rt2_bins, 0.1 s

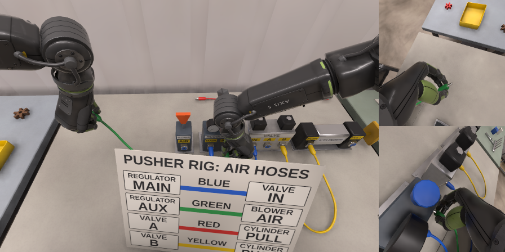R 394 -136 56, -4 31 -95, 1 -95 -31, 9, tips 16 34 124, 24 58 125, 6 58 125, -11 43 56, -22 42 51. L 419 241 233, 51 -9 -85, 65 -61 45, 10, tips 15 -34 124, 24 -58 125, 6 -59 125, -10 -43 56, -22 -42 51. Base. Camera 98 -1 600, 61 -1 -79, -2 -100 0

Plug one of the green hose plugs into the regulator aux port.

0 129 128 128 128 128 128 255 128 128 128 128 128 128 128 128 128 128 128 128 128 128 128 128 128 128 128 128 128 255 128 128 128 128 128 128 128 128 128 128 128 128 128 128 128 128 128 128
